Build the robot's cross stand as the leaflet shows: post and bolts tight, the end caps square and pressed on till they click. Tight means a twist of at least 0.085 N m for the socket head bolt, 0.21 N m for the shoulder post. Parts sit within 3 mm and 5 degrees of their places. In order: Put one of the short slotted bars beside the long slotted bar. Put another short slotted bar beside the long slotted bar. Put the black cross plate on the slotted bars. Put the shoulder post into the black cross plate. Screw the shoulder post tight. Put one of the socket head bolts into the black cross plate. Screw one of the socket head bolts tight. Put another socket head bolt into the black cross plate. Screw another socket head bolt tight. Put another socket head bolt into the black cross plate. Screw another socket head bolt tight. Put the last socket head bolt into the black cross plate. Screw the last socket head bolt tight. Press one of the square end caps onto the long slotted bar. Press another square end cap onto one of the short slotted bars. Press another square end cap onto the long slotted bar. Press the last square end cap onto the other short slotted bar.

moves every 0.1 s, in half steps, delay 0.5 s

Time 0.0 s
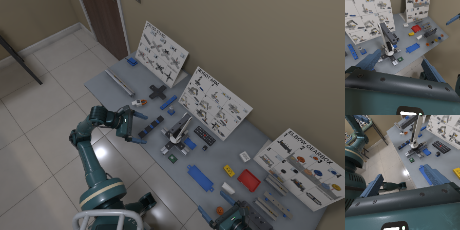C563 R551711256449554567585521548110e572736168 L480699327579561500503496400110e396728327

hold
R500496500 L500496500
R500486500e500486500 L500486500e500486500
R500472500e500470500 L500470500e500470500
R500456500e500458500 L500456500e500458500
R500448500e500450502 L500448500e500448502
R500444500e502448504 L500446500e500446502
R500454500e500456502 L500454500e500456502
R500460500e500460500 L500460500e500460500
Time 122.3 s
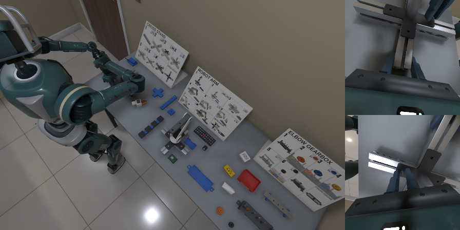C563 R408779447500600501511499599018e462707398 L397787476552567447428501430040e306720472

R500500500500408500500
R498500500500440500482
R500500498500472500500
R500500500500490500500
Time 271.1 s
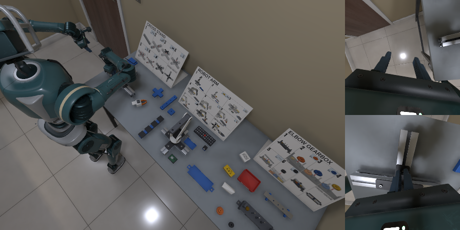C563 R407779467500600500548500588008e450702409 L365752506515594531528526408060e281690475

R500500500498626500500
R500500500498622500500
R500500500498608500500
R500500500500586500500
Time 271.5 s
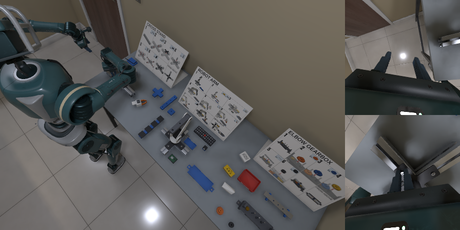C563 R407779467500600501598500518008e450704408 L365752506515594531528526408060e281690475

R500500500500550500500
hold
hold
R500500500500500500500
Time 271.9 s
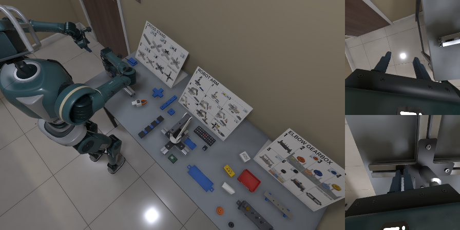C563 R407780467500600500576500435008e449706408 L365752506515594531528526408060e281690475

hold
R500500500500500500510
hold
hold
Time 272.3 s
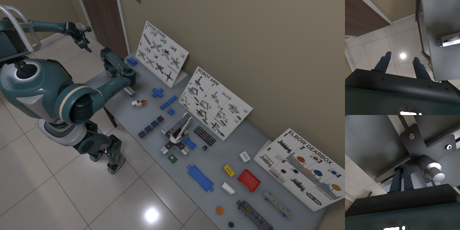C563 R407780467500600500544500410008e449707407 L365752506515594531528526408060e281690475

hold
R500500500500492500500
R500500500500450500500
R500500500500406500500
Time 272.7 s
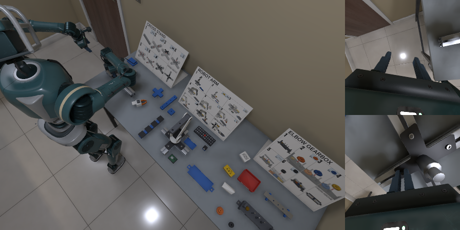C563 R407780467500600500544500410014e449707407 L365752506515594531528526408060e281690475

R500500500500380500500
R500498500500374500500
R500500500502374500500
R500500500502376500500
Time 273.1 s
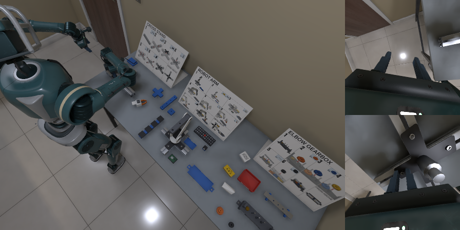C563 R407780467500600500549500413018e449707407 L365752506515594531528526408060e281690475

R500500500500376500500
R498498500500374500500
R500500500500374502500
R500500500500374502500
